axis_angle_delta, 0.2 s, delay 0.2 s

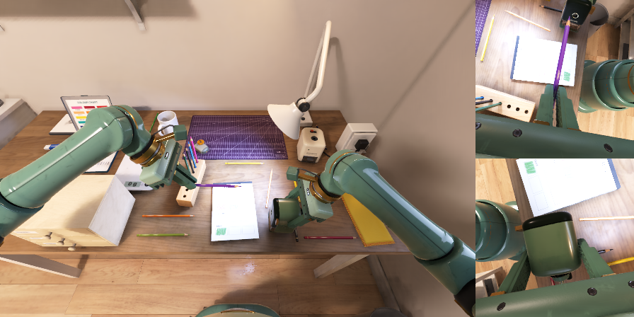R 374 -151 117, 2 38 -93, 100 -4 0, 66. L 408 118 209, -2 -50 -87, -100 3 0, 6. Base. Head 0 50. Camera 139 -3 625, 64 0 -77, 0 -100 0

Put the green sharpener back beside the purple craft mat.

right position: 0.1 0.2 0.1; rotation: -0.81 0.59 0.05 0.1; gripper: 5.6
left position: 0.1 0.2 -0.1; rotation: -0.96 0.26 0.12 0.2; gripper: 0.0
base: 2.9 4.4 2.6
